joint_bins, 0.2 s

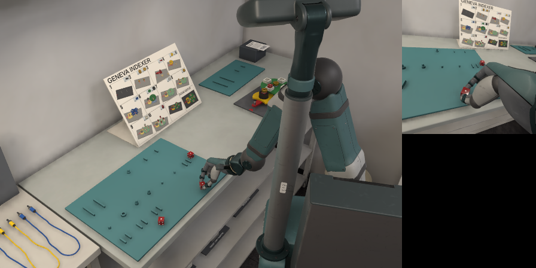R joints -66 16 145 -28 45, 206 422 38, -27 44 -85, 85 53 0, 5, tips 15 32 123, 16 62 125, 7 44 66. Torso joints 592. Base. Camera -717 213 960, 78 18 -60, 22 -97 -1

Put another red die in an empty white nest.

148 125 127 132 128 0 128 128 128 128 128 128 128 128 127 128 128 128 128
